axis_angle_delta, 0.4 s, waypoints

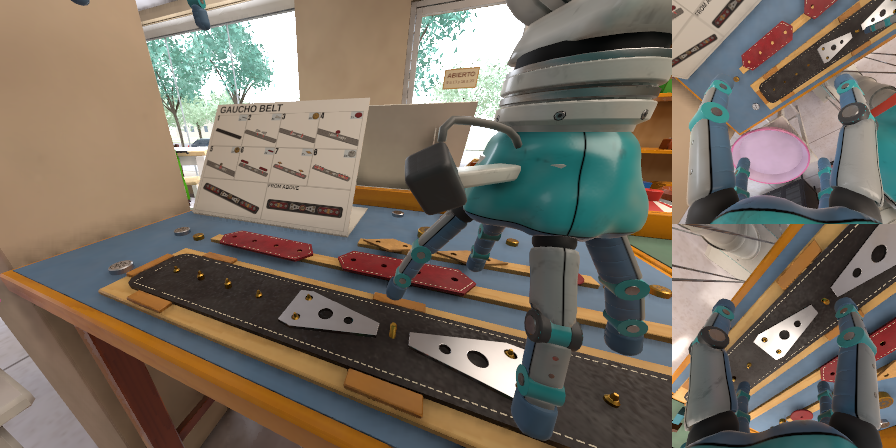R 322 -75 934, 0 0 -100, 99 -16 0, 126, tips 0 -72 124, 73 0 123, 0 72 124, -73 0 123. L 394 239 1182, 0 0 -100, 0 -100 0, 126, tips 0 73 123, 73 0 123, 0 -73 123, -73 0 123. Base. Camera 168 18 1059, 91 18 -38, 19 -98 0

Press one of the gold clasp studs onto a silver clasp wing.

right position: 1.7 -1.0 0.0; gripper: 11.1; thumb: 0.0 1.1 0.0; index: -1.3 0.0 0.0; middle: 0.0 -1.2 0.0; ring: 1.2 0.0 0.0
left position: 0.0 0.0 0.0
base: -0.1 0.0 0.0
